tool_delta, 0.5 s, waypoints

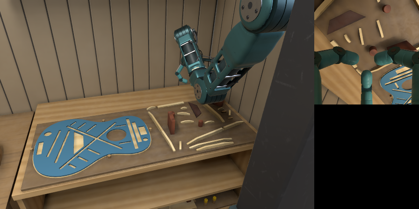R 154 468 956, 0 100 -1, -70 0 -72, 27, tips 0 -22 137, 19 11 136, -19 11 136. Base. Camera 665, 0 52 85, 100 0 0

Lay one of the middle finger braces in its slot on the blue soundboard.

R602463634500500504500t500500500i501500500m499500500 B498500500
